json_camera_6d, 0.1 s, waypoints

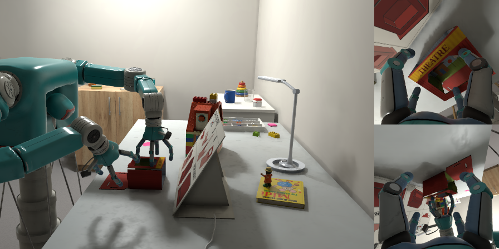R -223 137 1162, 27 55 79, -19 -77 61, 113, tips 0 -63 123, 63 0 123, 0 63 123, -63 0 123. L -123 125 1345, 1 97 25, -7 25 -97, 108, tips 0 61 124, 60 0 123, 0 -60 123, -61 0 123. Base. Camera 538, 2 -97 -23
{"right": {"position": [-0.223, 0.137, 1.162], "rotation": [-0.944, 0.314, 0.102, -0.192, -0.772, 0.606], "gripper": 0.113, "thumb": [0.000, -0.063, 0.123], "index": [0.063, 0.000, 0.123], "middle": [0.000, 0.063, 0.123], "ring": [-0.063, 0.000, 0.123]}, "left": {"position": [-0.123, 0.125, 1.345], "rotation": [0.997, 0.011, -0.071, -0.071, 0.252, -0.965], "gripper": 0.108, "thumb": [0.000, 0.061, 0.124], "index": [0.060, 0.000, 0.123], "middle": [0.000, -0.060, 0.123], "ring": [-0.061, 0.000, 0.123]}, "base": [0.000, 0.000, 0.000]}

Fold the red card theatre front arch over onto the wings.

{"right": {"position": [-0.213, 0.133, 1.161], "rotation": [-0.934, 0.331, 0.133, -0.208, -0.808, 0.551], "gripper": 0.113, "thumb": [0.000, -0.063, 0.123], "index": [0.063, 0.000, 0.123], "middle": [0.000, 0.063, 0.123], "ring": [-0.063, 0.000, 0.123]}, "left": {"position": [-0.122, 0.125, 1.346], "rotation": [0.997, 0.010, -0.071, -0.071, 0.243, -0.967], "gripper": 0.108, "thumb": [0.000, 0.061, 0.123], "index": [0.060, 0.000, 0.123], "middle": [0.000, -0.061, 0.123], "ring": [-0.060, 0.000, 0.123]}, "base": [0.000, 0.000, 0.001]}
